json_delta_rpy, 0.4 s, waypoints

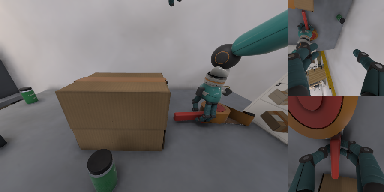R 544 -229 813, 9 7 -99, -99 -13 -10, 16, tips 0 -18 146, 12 16 145, -12 15 146. L 614 -75 1218, 43 -38 -82, 90 21 38, 86, tips 0 52 145, 12 -51 146, -12 -51 146. Base. Head 0 26. Camera 200 0 1073, 90 0 -44, 0 -100 0

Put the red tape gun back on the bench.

{"right": {"position": {"x": 3.2, "y": 1.7, "z": -3.4}, "rotation": {"roll": -1.0, "pitch": 6.3, "yaw": 0.0}, "grip": 0.01, "thumb": {"thumb_x": 0.0, "thumb_y": 21.8, "thumb_z": -10.0}, "index": {"index_x": 0.0, "index_y": -21.4, "index_z": -9.8}, "middle": {"middle_x": 0.0, "middle_y": -12.9, "middle_z": -4.4}}, "left": {"position": {"x": -0.3, "y": 0.1, "z": 0.8}, "rotation": {"roll": 0.0, "pitch": -0.1, "yaw": 0.0}, "thumb": {"thumb_x": 0.0, "thumb_y": -0.2, "thumb_z": 0.1}, "index": {"index_x": 0.0, "index_y": -0.4, "index_z": 0.2}, "middle": {"middle_x": 0.0, "middle_y": 0.3, "middle_z": 0.0}}}
